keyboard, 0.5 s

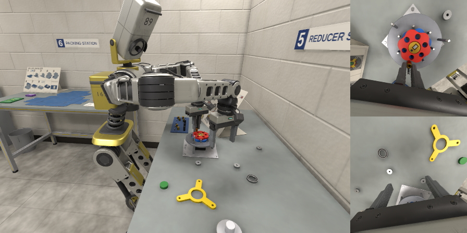R 187 337 573, 0 100 0, -91 0 -41, 86. L 112 383 795, 0 100 0, -90 0 -44, 13. Base. Camera 485, 0 38 93, 100 -1 0

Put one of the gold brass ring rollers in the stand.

L> f15 x7
